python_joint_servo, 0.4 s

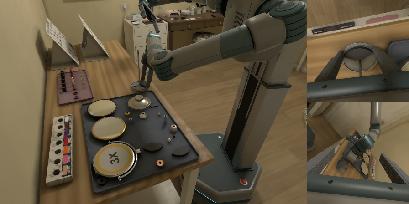R joints 77 85 -85 94 -21 84 -146, 454 -404 308, -10 94 -33, 61 32 72, 128. L joints 65 -9 -90 85 -127 95 -73, 516 -187 22, 20 5 -98, -25 97 0, 83. Torso joints 742. Base. Camera 583 848 614, -9 -81 -58, -99 11 0
right.servo_j([1.344, 1.477, -1.480, 1.635, -0.365, 1.474, -2.555])
right.gripper.move(0.128)
left.servo_j([1.133, -0.155, -1.566, 1.476, -2.213, 1.659, -1.278])
left.gripper.move(0.083)
torso.move(0.742)
base.move(0.000, 0.000, 0.000)

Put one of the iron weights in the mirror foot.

left.servo_j([1.133, -0.156, -1.562, 1.468, -2.204, 1.659, -1.286])
left.gripper.move(0.098)
